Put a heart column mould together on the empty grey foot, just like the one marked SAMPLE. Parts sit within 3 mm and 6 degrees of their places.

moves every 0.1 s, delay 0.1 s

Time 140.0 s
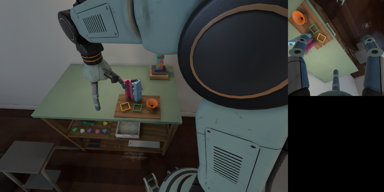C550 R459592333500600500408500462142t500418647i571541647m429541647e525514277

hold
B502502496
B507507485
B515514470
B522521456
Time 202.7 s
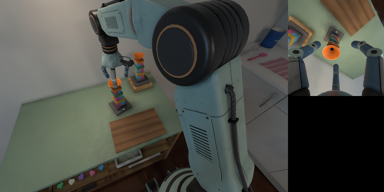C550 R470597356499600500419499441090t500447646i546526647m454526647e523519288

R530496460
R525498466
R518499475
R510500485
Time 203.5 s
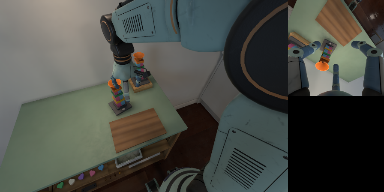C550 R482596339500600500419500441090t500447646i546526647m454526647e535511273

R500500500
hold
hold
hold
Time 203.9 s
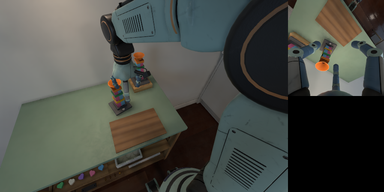C550 R482596339500600500419500441090t500447646i546526647m454526647e535511273

hold
hold
hold
hold
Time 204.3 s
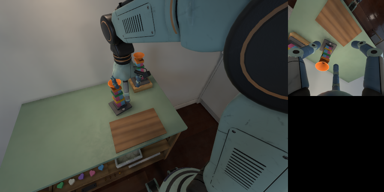C550 R482596339500600500419500441090t500447646i546526647m454526647e535511273

done
